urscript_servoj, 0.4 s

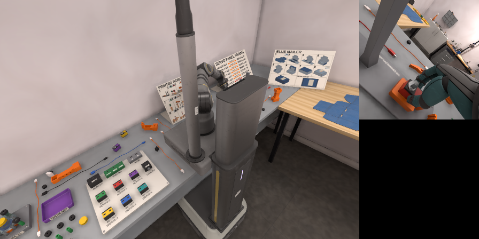R joints 43 73 -32 58 -2 73 123, 221 -464 54, -2 -1 -100, -100 1 2, 23, tips 13 19 105, 20 55 106, 6 55 105. Torso joints 585. Base. Camera -443 466 785, 66 -43 -62, -62 -78 -11
servoj([0.7448, 1.2809, -0.5539, 1.0086, -0.0326, 1.2789, 2.1444])
rq_move(181)
set_thumb([0.013, 0.019, 0.105])
set_index([0.020, 0.055, 0.106])
set_middle([0.006, 0.055, 0.105])
set_torso([0.585])
set_base([0.000, 0.000, 0.0000])

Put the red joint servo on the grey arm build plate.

servoj([0.7370, 1.2393, -0.5634, 1.0288, -0.0378, 1.2989, 2.1280])
rq_move(132)
set_thumb([0.013, 0.013, 0.105])
set_index([0.020, 0.064, 0.106])
set_middle([0.006, 0.065, 0.105])
